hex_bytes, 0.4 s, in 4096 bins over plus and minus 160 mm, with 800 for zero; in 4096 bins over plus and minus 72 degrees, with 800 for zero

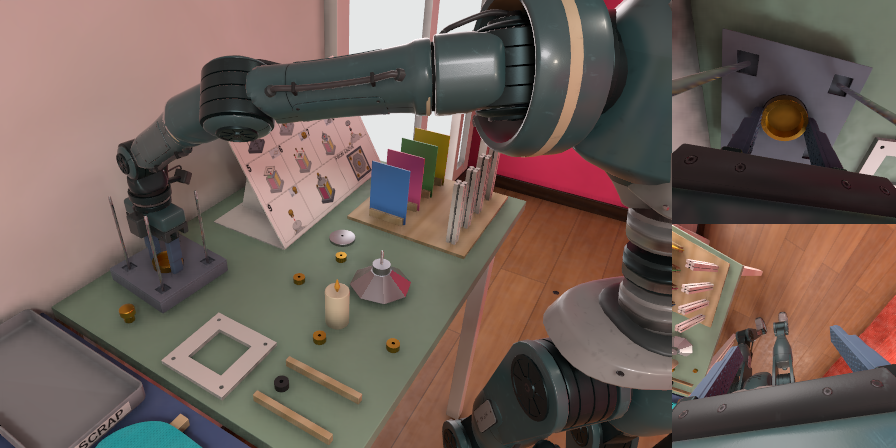R 580 231 910, 0 100 0, 99 0 15, 110. L -314 581 755, 0 100 0, 79 0 -61, 52. Base. Camera 614, 0 55 83, 100 0 0

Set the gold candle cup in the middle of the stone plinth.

8008008008008008000007FC820800800800800A3C800800800
